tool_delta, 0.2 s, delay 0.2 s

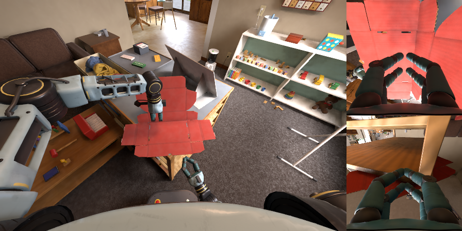R 69 657 192, -47 -17 87, -88 0 -47, 0, tips 19 -5 130, 19 4 131, -19 6 131, -19 -3 131. L -82 492 361, 0 100 0, -7 0 100, 4, tips 19 11 131, 19 -9 131, -19 -11 131, -19 12 131. Base. Head -3 53. Camera 1414, 0 80 61, 100 0 0

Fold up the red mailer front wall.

R500500500t500523485i500465473m500466474r500534473 L498501580499500500496t500494500i500505500m500506500r500500500 B500500500
